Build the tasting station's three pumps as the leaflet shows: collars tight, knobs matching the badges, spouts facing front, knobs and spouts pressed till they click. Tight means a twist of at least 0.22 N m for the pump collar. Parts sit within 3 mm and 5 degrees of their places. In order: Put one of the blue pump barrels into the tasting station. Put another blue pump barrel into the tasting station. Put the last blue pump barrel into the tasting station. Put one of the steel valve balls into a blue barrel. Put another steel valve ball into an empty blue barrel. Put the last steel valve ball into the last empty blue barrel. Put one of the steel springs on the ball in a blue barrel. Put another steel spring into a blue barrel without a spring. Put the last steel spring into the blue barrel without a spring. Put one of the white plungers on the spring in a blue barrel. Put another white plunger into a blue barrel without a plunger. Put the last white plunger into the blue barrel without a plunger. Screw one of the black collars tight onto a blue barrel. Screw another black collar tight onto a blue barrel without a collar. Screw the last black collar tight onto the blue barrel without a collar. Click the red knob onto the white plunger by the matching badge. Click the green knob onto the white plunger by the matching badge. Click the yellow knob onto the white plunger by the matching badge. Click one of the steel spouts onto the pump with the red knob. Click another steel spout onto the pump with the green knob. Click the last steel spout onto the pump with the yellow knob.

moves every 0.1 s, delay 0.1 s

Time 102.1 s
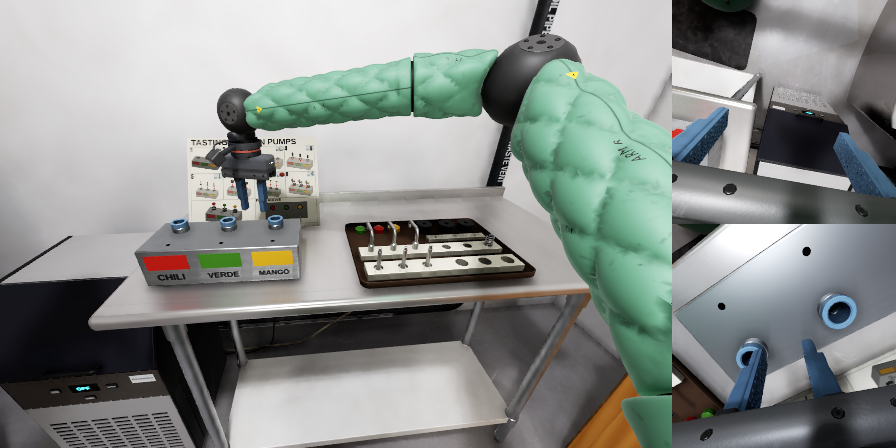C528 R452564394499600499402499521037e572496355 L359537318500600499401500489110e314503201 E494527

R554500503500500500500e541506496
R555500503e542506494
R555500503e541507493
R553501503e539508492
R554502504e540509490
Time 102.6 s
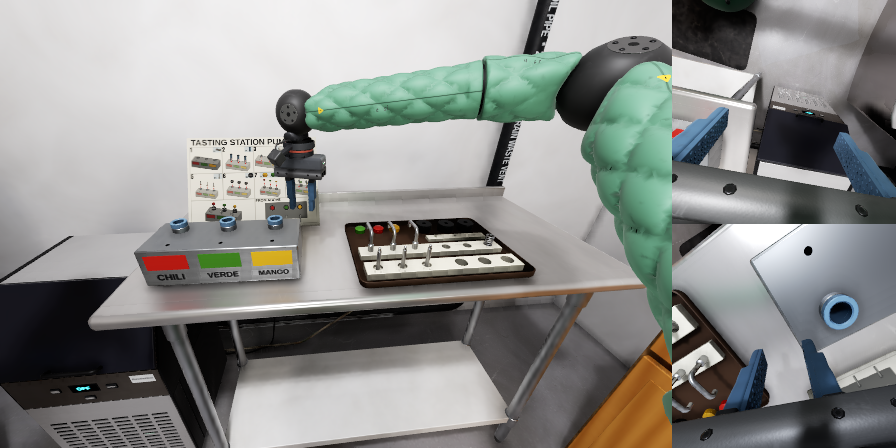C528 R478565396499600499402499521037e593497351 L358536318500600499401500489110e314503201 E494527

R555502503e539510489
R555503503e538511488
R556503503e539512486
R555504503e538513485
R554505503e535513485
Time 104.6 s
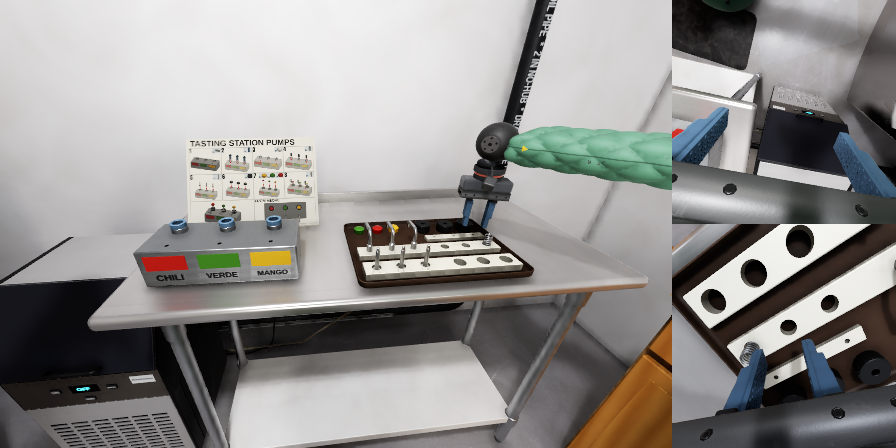C528 R591582406499600499402499521037e666526307 L357537318500600499401500489110e312504201 E494527

R524507501
R520506501
R514504500
R508502499
R504500499
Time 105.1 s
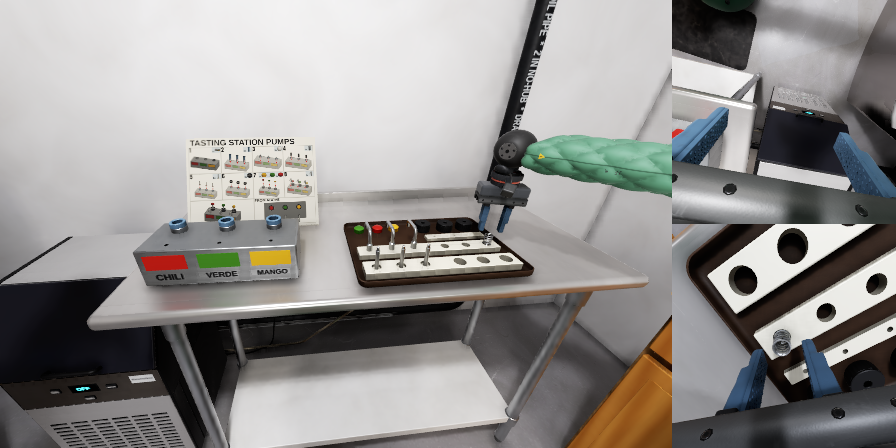C528 R602586407499600499402499521037e670530302 L357536318500600499401500489110e312504201 E494527

hold
hold
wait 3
R499499499
hold
hold
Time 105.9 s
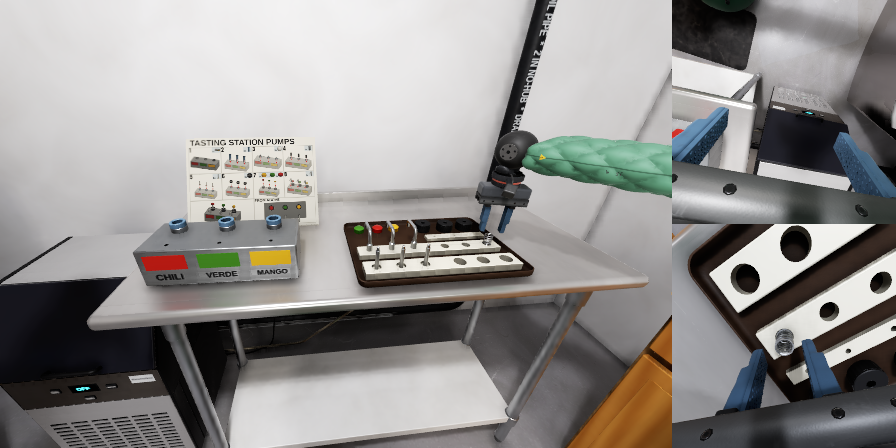C528 R603586407499600499402499521037e670530301 L357536318500600499401500489110e312504201 E494527

hold
R500504498
R500509498
R500511499
R500511499
R500509498
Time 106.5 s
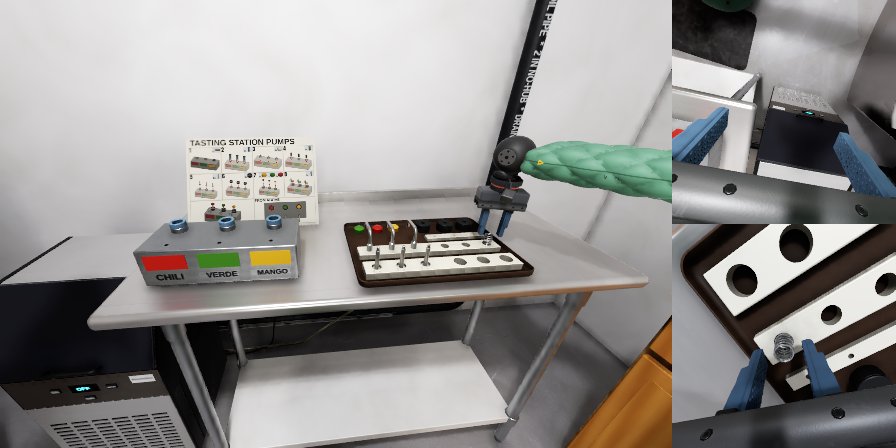C528 R602590407499600499402499521037e671532302 L357536318500600499401500489110e312504201 E494527

R501505499
hold
R500499499
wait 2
R500499499500500500462
hold
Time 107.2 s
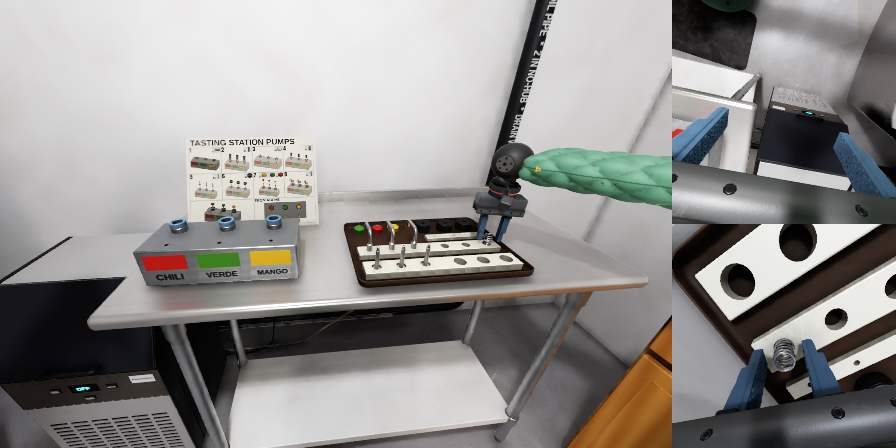C528 R602593407499600499402499521037e671533302 L357536318500600499401500489110e312504201 E494527

hold
hold
R500496499
R500485499e497493503
R500475499e496490503
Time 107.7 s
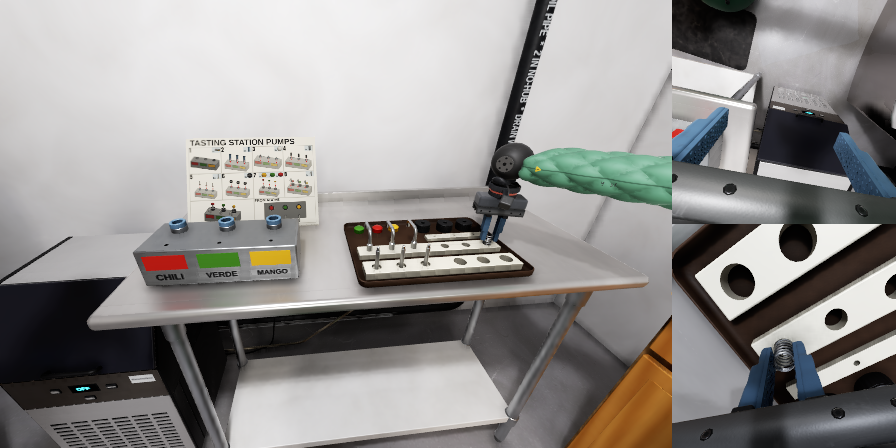C528 R602592407499600499402499521019e671531301 L357536318500600499401500489110e312504201 E494527

R497476498e495491505
R492482498
R485484498
R479486498
R472486497
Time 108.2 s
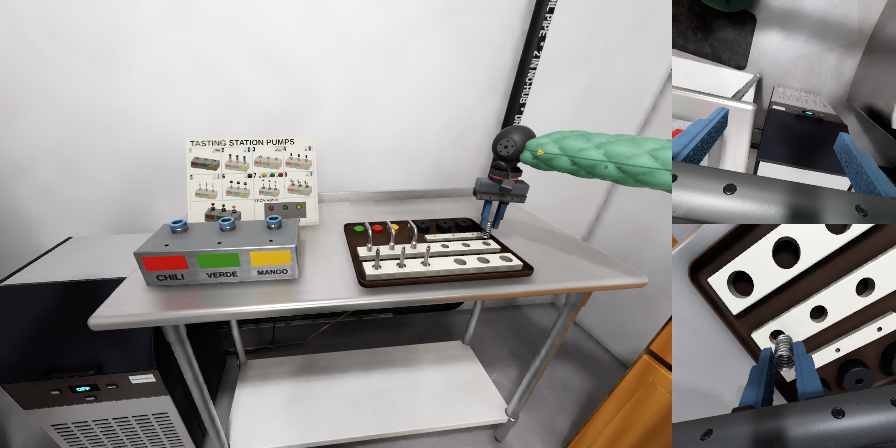C528 R599582407499600499402499521019e669528303 L357536318500600499401500489110e312504201 E494527

R467486497e485485517
R459485497
R455484496
R451484495
R452486495e475482524
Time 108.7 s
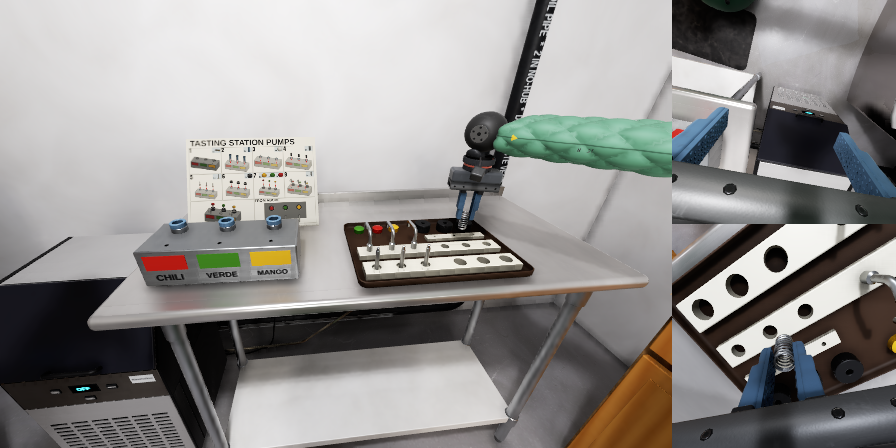C528 R579574405499600499402500521019e662521311 L357536318500600499401500489110e312504201 E494527

R450486495e473482525
R450486495e471484526
R451488495e470484525
R452489495e469485524
R450488494e467486525
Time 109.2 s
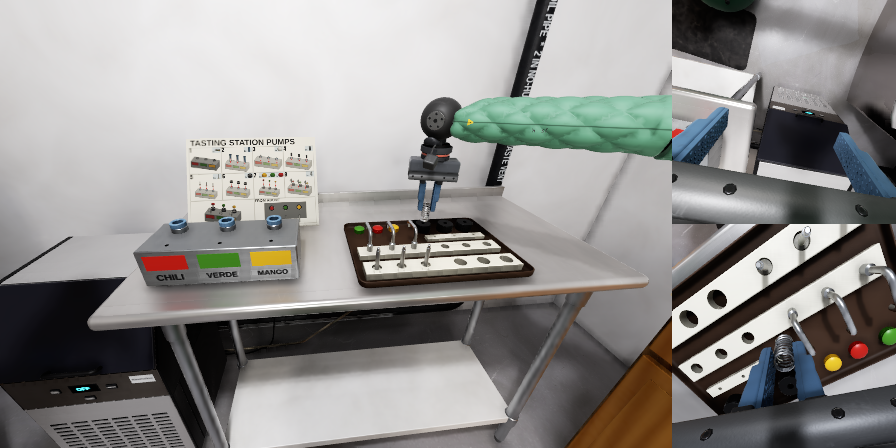C528 R551568403500600499402500521019e648511323 L357537318500600499401500489110e313504201 E494527

R450488494e465486525
R451490495e464487524
R449491495e461488524
R450491495e460489523
R451491495e460490522
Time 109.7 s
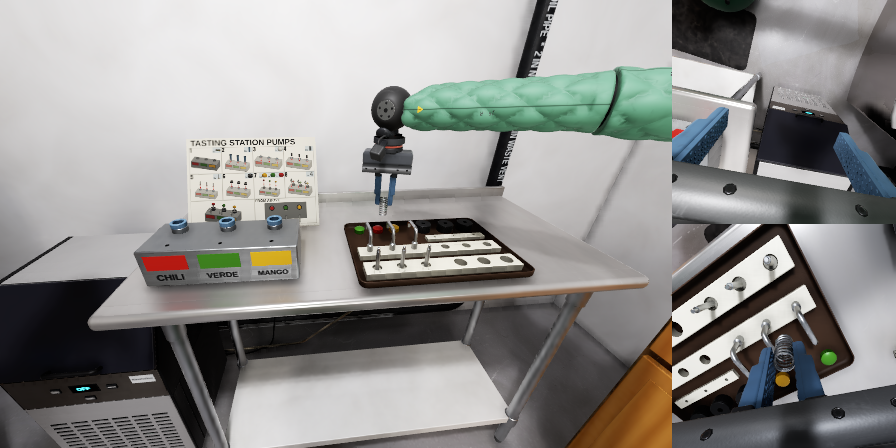C528 R523563400500600499402500521019e630503335 L358537318500600499401500489110e313504201 E494527

R451492495e458491521
R451493495e456492520
R451493495e456493519
R450493494e454494518
R452496495e455496517
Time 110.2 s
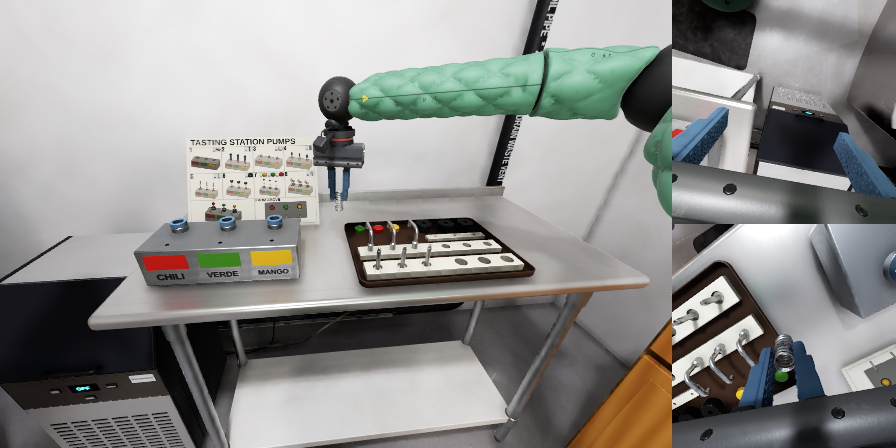C528 R494559398500600499402500521019e608496344 L358536318500600499401500489110e313503201 E494527

R454498495e456499516
R458498495e458499514
R463499495e462501511
R468500496e465502510
R474502497e470504509
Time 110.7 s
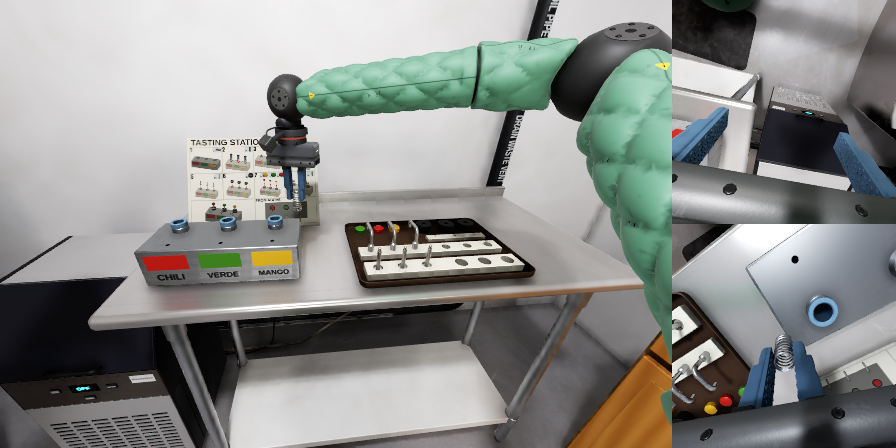C528 R470558396500600499402500521019e587493350 L358537318500600499401500489110e314503201 E494527

R479503497e474504508
R484503498
R489501498
R493501498
hold
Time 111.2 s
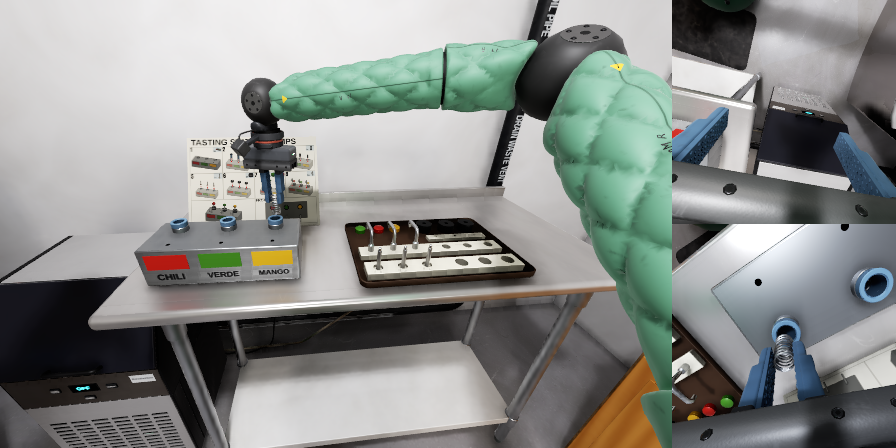C528 R458560395499600499402500521019e577494353 L358537318500600499401500489110e314503201 E494527

hold
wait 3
R502498499
hold
hold
hold
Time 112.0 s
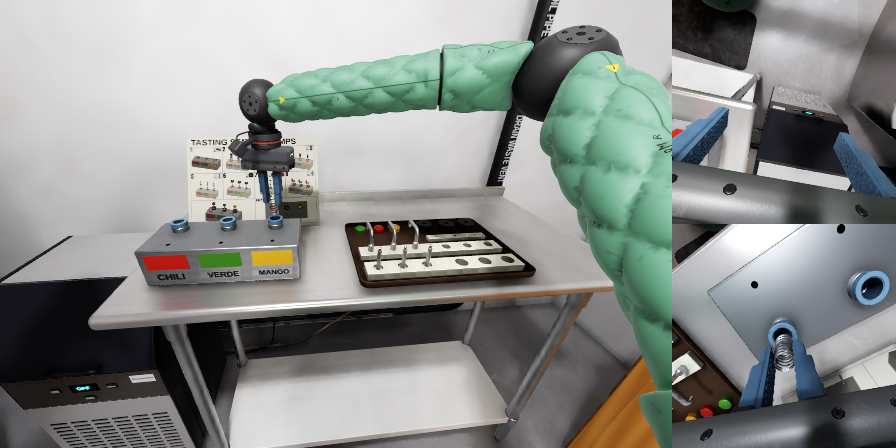C528 R458560395499600499402499521019e576494353 L358536318500600499401500489110e314503201 E494527

R502502498
R502506497
R502507498
R501508499
R501511499
R501513499
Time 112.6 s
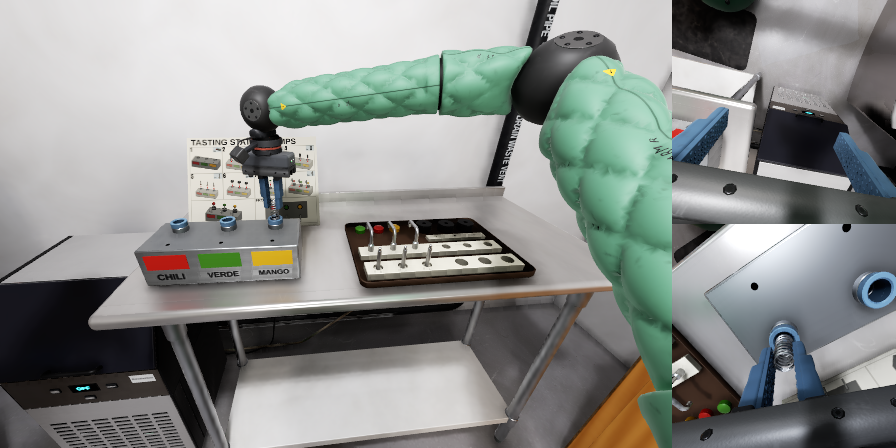C528 R458564394499600499402499521019e577495354 L358536318500600499401500489110e314503201 E494527

R502511499
R502508499
R501503499
hold
hold
